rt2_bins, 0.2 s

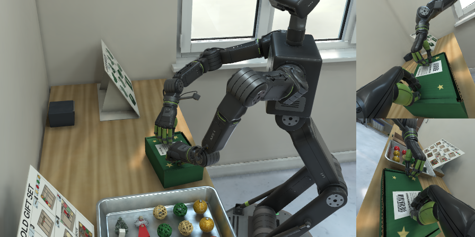R 457 177 893, -6 9 -99, 14 99 8, 6, tips 15 36 124, 21 57 125, 4 57 126, -13 58 122, -27 60 109. L 406 310 895, 23 -33 -91, -76 53 -38, 2, tips 15 -39 124, 23 -56 125, 6 -56 125, -10 -40 66, -22 -39 60. Base. Camera 234 1507 1791, 12 -85 -51, -99 -16 2

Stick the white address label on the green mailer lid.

0 129 126 128 128 128 128 226 128 128 128 128 128 128 128 128 128 128 128 128 128 128 128 128 128 128 128 128 128 207 128 128 128 128 128 128 128 128 128 128 128 128 128 128 128 128 128 128
